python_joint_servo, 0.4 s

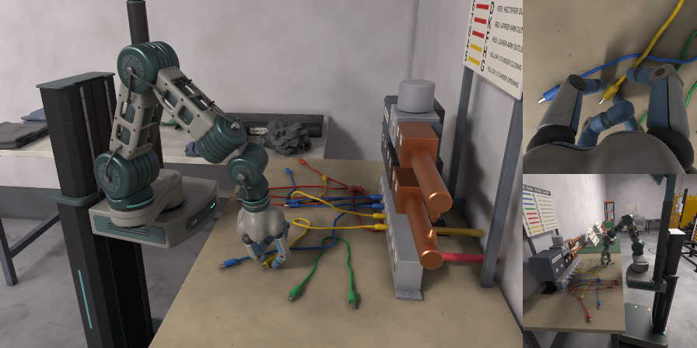R joints 77 -70 15 123 -16 38 23, 434 -126 19, 7 21 -97, 94 -33 0, 22, tips 0 -20 158, 49 0 157, 0 21 157, 23 0 98. Torso joints 555. Base. Camera 758 -962 601, -35 86 -38, 93 36 -2
arm.servo_j([1.352, -1.225, 0.265, 2.143, -0.286, 0.670, 0.396])
arm.gripper.move(0.022)
arm.move_thumb(0.000, -0.020, 0.158)
arm.move_index(0.049, 0.000, 0.157)
arm.move_middle(0.000, 0.021, 0.157)
arm.move_ring(0.023, 0.000, 0.098)
torso.move(0.555)
base.move(0.000, 0.000, 0.000)

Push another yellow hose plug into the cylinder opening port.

arm.servo_j([1.352, -1.226, 0.261, 2.145, -0.285, 0.671, 0.396])
arm.gripper.move(0.017)
arm.move_thumb(0.000, -0.018, 0.159)
arm.move_middle(0.000, 0.017, 0.158)
arm.move_ring(0.023, 0.000, 0.099)
